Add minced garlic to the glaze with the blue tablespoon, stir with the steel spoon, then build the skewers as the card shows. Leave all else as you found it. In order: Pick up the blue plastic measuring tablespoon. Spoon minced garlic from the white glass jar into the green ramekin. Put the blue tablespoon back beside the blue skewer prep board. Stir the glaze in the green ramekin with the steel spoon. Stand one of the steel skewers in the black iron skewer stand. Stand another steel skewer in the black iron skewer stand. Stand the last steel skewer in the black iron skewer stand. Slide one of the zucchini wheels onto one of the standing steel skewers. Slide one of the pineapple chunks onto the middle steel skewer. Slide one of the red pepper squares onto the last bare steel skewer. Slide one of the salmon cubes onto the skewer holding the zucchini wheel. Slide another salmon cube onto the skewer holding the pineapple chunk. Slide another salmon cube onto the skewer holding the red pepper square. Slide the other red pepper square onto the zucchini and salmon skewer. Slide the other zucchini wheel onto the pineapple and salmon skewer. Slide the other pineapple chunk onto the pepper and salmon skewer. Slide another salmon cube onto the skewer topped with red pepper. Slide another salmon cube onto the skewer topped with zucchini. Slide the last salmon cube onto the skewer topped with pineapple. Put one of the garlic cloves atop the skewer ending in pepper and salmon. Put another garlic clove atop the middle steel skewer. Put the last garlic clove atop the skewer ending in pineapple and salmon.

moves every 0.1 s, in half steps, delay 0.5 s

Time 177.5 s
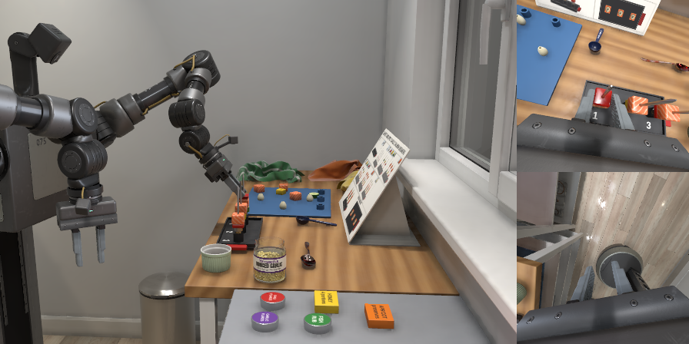C513 R413612516500600500411500455032e378523469 L490609642565576495492500400030e456519692

L502502501
hold
hold
L502502501500500500514
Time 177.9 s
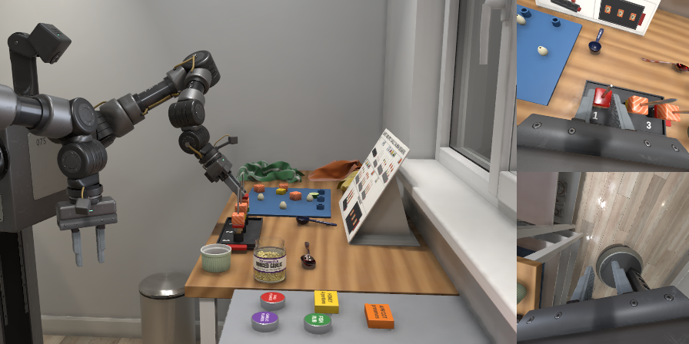C513 R413612516500600500411500455032e378523469 L490609642565576495492500400030e456519692

hold
hold
hold
L500492500
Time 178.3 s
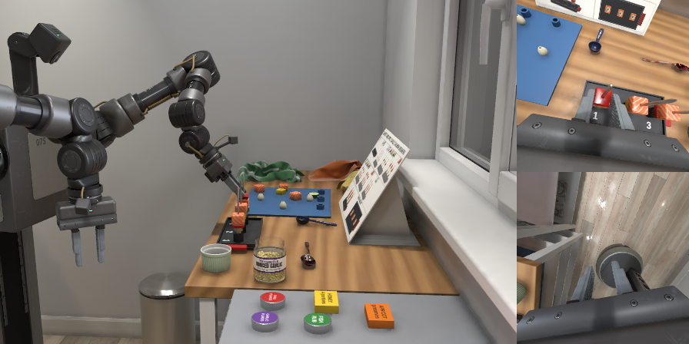C513 R413612516500600500411500455032e378523469 L490609642565576495492500400030e456519692

L498464499
L500432500
L500406503
L505396509e446446543
